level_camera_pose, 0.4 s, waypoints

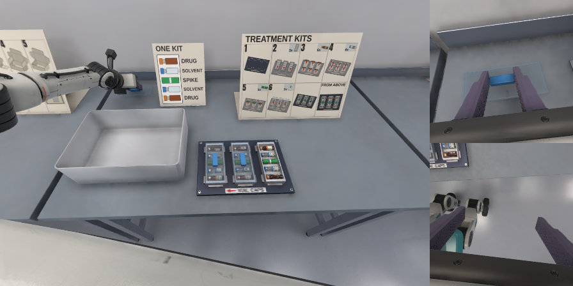R 362 165 84, 0 100 0, 98 0 -17, 128. L -376 458 685, -5 67 74, 100 0 7, 43. Base. Head 10 52. Camera 487, 0 79 61, 100 0 0
R591541271500600500598500483128 L406614421495567574600500507043 B500500500 E500500

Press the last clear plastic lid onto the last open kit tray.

L408599412499567574600500500032
